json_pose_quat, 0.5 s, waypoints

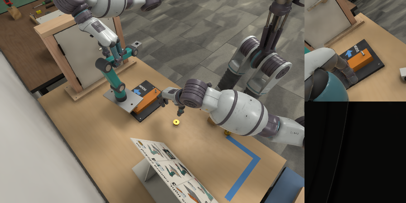R 693 -99 1098, 1 0 -100, -50 87 -1, 28, tips 22 34 153, 30 82 154, 6 83 155. L 497 72 853, 0 0 -100, -36 93 0, 70, tips 22 -13 153, 30 -103 155, 6 -103 155. Base. Camera 736 520 1577, -18 -58 -80, -93 38 -6
{"right": {"position": [0.693, -0.099, 1.098], "rotation": [0.006, -0.259, 0.966, -0.002], "gripper": 0.028, "thumb": [0.022, 0.034, 0.153], "index": [0.030, 0.082, 0.154], "middle": [0.006, 0.083, 0.155]}, "left": {"position": [0.497, 0.072, 0.853], "rotation": [0.001, -0.185, 0.983, 0.002], "gripper": 0.070, "thumb": [0.022, -0.013, 0.153], "index": [0.030, -0.103, 0.155], "middle": [0.006, -0.103, 0.155]}, "base": [0.000, 0.000, 0.000]}

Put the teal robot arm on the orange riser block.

{"right": {"position": [0.648, -0.099, 1.102], "rotation": [0.003, -0.512, 0.859, -0.001], "gripper": 0.014, "thumb": [0.025, 0.060, 0.145], "index": [0.030, 0.064, 0.149], "middle": [0.006, 0.074, 0.151]}, "left": {"position": [0.496, 0.072, 0.853], "rotation": [0.000, -0.185, 0.983, 0.001], "gripper": 0.071, "thumb": [0.022, -0.012, 0.153], "middle": [0.006, -0.104, 0.155]}}
